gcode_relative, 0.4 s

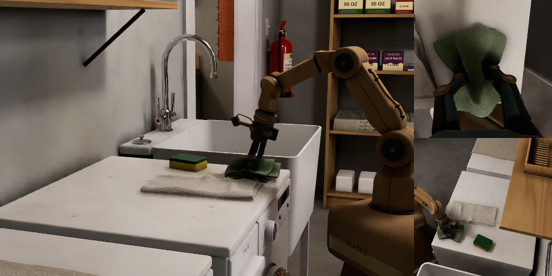R 257 -335 29, 16 -21 -97, -72 -69 3, 19, tips 0 -28 123, 10 4 124, -10 6 125. Camera 1028 967 415, -43 -88 -20, -90 44 -1

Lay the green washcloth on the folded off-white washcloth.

G91 G1 X0.3 Y0.4 Z-1.3 A0.0 B0.0 C0.0 S0.0
M100 (thumb) 0.0 12.3 -4.4
M100 (index) 0.0 -8.8 -5.0
M100 (middle) 0.0 -6.9 -5.6
